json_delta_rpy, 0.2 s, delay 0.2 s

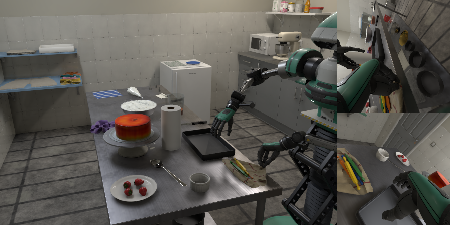R 503 -189 961, 16 7 -98, 89 41 17, 80, tips 14 -1 125, 21 94 125, 4 94 126, -13 94 122, -28 96 107. L 381 -3 861, 54 6 -84, -11 99 0, 0, tips 15 -39 125, 22 -50 126, 4 -47 125, -12 -47 122, -28 -49 109. Base. Camera 1227 1047 1594, -31 -89 -34, -94 33 -1

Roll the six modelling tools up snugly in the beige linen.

{"left": {"position": {"x": -0.2, "y": 0.1, "z": -0.4}}}
